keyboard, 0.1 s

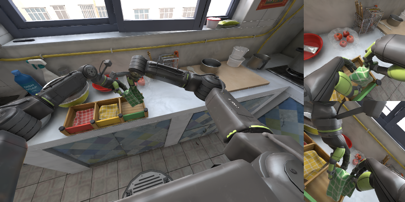R -114 396 464, -2 100 4, -43 -5 90, 0, tips 16 44 122, 22 58 125, 3 54 123, -10 43 56, -22 42 51. L -164 436 450, 61 72 -32, -3 -39 -92, 47, tips 15 -16 125, 24 -78 125, 7 -78 126, -10 -40 66, -22 -39 59. Base. Head -15 48. Camera 604, 0 75 67, 100 0 0

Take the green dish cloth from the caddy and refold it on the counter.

L> f1 s1 x1
